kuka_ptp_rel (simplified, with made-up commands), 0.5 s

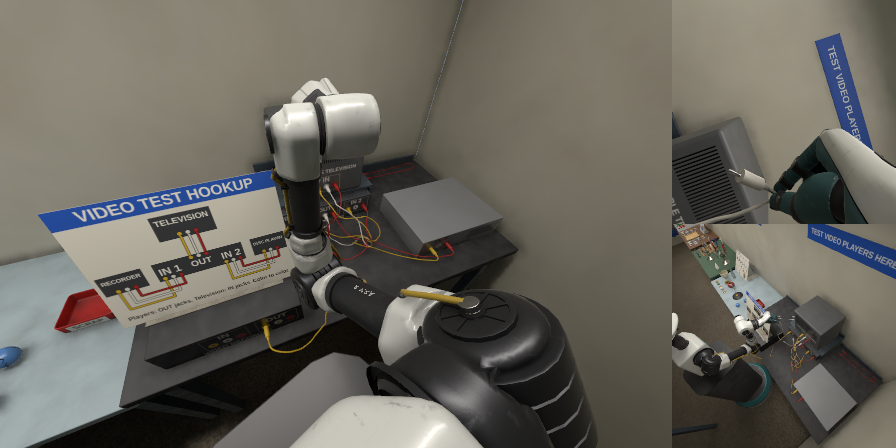R joints 47 -1 135 -23 -103 -34, 466 -323 466, 49 -56 -66, 84 13 52, 0, tips 15 42 125, 16 56 127, 7 45 63, -10 43 56, -22 42 51. Torso joints 367. Base. Head -38 45. Camera 68 -53 669, 53 -43 -73, -62 -79 1

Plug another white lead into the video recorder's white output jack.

PTP_REL {A1 -0.14, A2 -0.76, A3 -0.04, A4 -1.90, A5 -0.39, A6 0.56}
GRIP(0.5)
